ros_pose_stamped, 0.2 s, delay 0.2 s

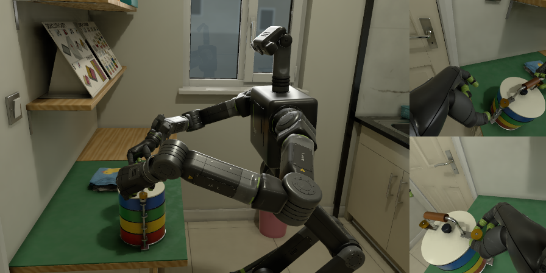R 521 89 194, -11 76 -64, 99 15 0, 8, tips 15 29 123, 16 59 125, 7 45 63, -10 42 56, -21 41 51. L 511 344 263, -5 -64 -76, -100 7 1, 40, tips 15 -9 124, 15 -84 126, 6 -44 74, -10 -40 66, -22 -39 60. Base. Camera 432 1233 700, -11 -94 -31, -99 11 3
right_pose: {position: {x: 0.5211, y: 0.0891, z: 0.1939}, orientation: {x: -0.592, y: -0.684, z: -0.276, w: 0.323}}
right_gripper: {position: 0.0077}
right_thumb: {thumb_x: 0.0147, thumb_y: 0.0293, thumb_z: 0.1235}
right_index: {index_x: 0.0158, index_y: 0.0589, index_z: 0.1251}
right_middle: {middle_x: 0.0067, middle_y: 0.0452, middle_z: 0.0628}
right_ring: {ring_x: -0.0097, ring_y: 0.0423, ring_z: 0.0562}
right_little: {little_x: -0.0215, little_y: 0.0413, little_z: 0.0510}
left_pose: {position: {x: 0.5115, y: 0.3439, z: 0.2627}, orientation: {x: 0.640, y: -0.687, z: 0.232, w: 0.254}}
left_gripper: {position: 0.0397}
left_thumb: {thumb_x: 0.0149, thumb_y: -0.0093, thumb_z: 0.1242}
left_index: {index_x: 0.0151, index_y: -0.0843, index_z: 0.1256}
left_middle: {middle_x: 0.0062, middle_y: -0.0437, middle_z: 0.0740}
left_ring: {ring_x: -0.0102, ring_y: -0.0400, ring_z: 0.0658}
left_little: {little_x: -0.0216, little_y: -0.0394, little_z: 0.0598}
base: {forward: 0.0000, left: 0.0000, turn_left: 0.000}

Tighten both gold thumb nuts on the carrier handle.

right_pose: {position: {x: 0.5232, y: 0.0842, z: 0.1946}, orientation: {x: -0.640, y: -0.642, z: -0.298, w: 0.298}}
right_gripper: {position: 0.0000}
right_thumb: {thumb_x: 0.0188, thumb_y: 0.0615, thumb_z: 0.1095}
right_index: {index_x: 0.0233, index_y: 0.0248, index_z: 0.1065}
right_middle: {middle_x: 0.0066, middle_y: 0.0453, middle_z: 0.0628}
right_ring: {ring_x: -0.0098, ring_y: 0.0425, ring_z: 0.0560}
right_little: {little_x: -0.0212, little_y: 0.0413, little_z: 0.0509}
left_pose: {position: {x: 0.5114, y: 0.3435, z: 0.2629}, orientation: {x: 0.640, y: -0.687, z: 0.232, w: 0.254}}
left_gripper: {position: 0.0393}
left_thumb: {thumb_x: 0.0148, thumb_y: -0.0095, thumb_z: 0.1242}
left_index: {index_x: 0.0149, index_y: -0.0839, index_z: 0.1256}
left_middle: {middle_x: 0.0063, middle_y: -0.0436, middle_z: 0.0737}
left_ring: {ring_x: -0.0102, ring_y: -0.0400, ring_z: 0.0654}
left_little: {little_x: -0.0215, little_y: -0.0394, little_z: 0.0599}
